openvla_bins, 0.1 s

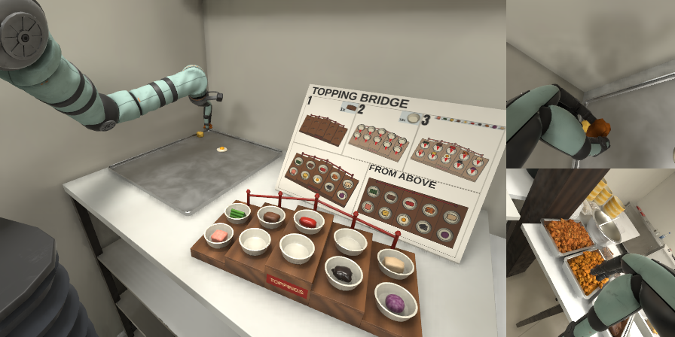R -112 175 -93, -1 88 48, 96 15 -25, 81, tips 13 -10 103, 18 89 104, 3 89 105. L -167 -163 949, -1 88 48, -2 48 -88, 12, tips 13 -22 104, 13 -55 105, 5 -37 60. Base. Camera 394, 1 -88 -48

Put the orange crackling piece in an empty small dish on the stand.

128 128 128 128 128 128 255 128 128 128 128 128 128 128 128 128 136 127 117 127 139 136 26 128 128 128 128 128 128 128 128 128 128 128 128
